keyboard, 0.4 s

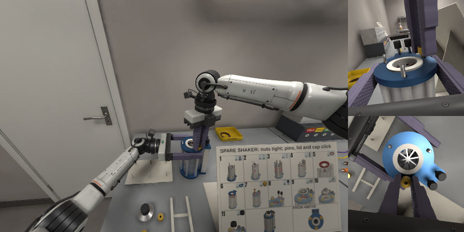R 101 338 360, 0 100 1, 89 0 46, 21. L 102 372 396, 100 0 0, 0 0 -100, 100. Base. Camera 536, 0 48 88, 100 0 0

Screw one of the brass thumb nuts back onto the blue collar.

R> e45 x7 L> x10
